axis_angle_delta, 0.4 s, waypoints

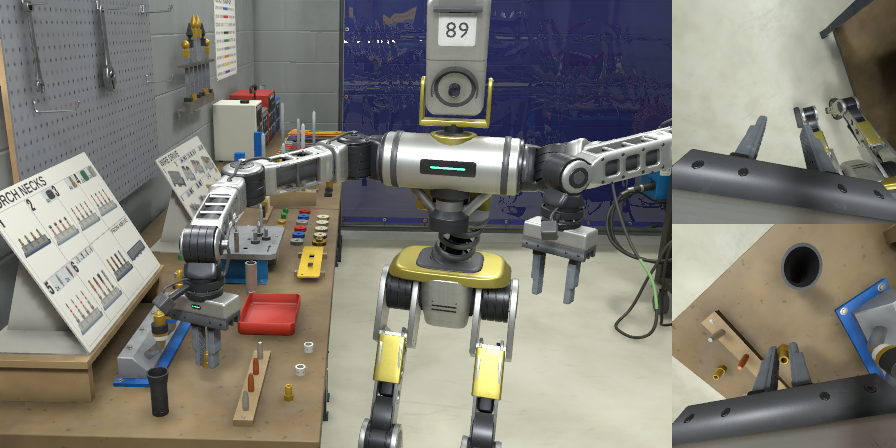R 578 -339 66, 0 0 -100, -13 -99 0, 15. L 375 223 182, 0 0 -100, -46 -89 0, 47. Base. Camera 1493 156 618, -92 -27 -29, -28 96 1

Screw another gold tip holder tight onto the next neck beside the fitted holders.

right position: -2.5 -2.9 4.9; rotation: 0.01 -0.01 1.00 15.7; gripper: 0.0
left position: 0.0 0.0 0.0
base: 0.0 0.0 0.0
